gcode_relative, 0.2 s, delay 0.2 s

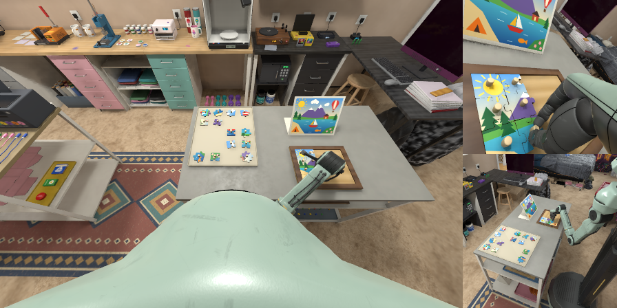R 467 -452 41, 1 -1 -100, 64 -77 2, 0, tips 20 44 148, 22 69 149, 8 54 76, -14 51 67. Base. Head 0 57. Camera 99 -18 755, 54 1 -84, 0 -100 -1

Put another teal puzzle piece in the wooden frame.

G91 G1 X0.0 Y0.0 Z0.0 A0.0 B0.0 C0.0 S8.9
M100 (thumb) 0.0 -5.6 0.0
M100 (index) -1.0 5.7 0.0
M100 (middle) 0.0 1.4 2.1
M100 (ring) 0.0 -1.0 3.6
